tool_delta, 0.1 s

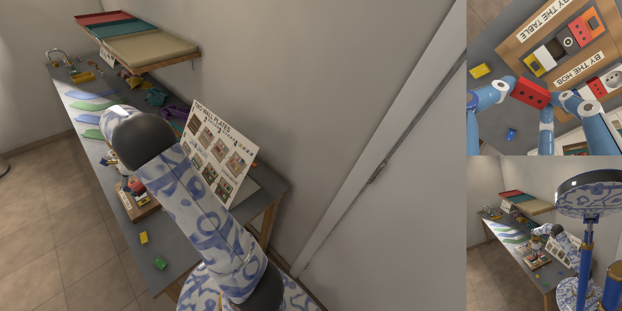R -334 609 468, 0 100 0, 46 0 89, 32, tips 0 -46 147, 8 11 148, -10 9 148. Base. Head -39 45. Camera 743, 0 70 71, 100 0 0

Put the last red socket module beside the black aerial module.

R522507513497499518485t500511498i500496499m501494498 B500500500
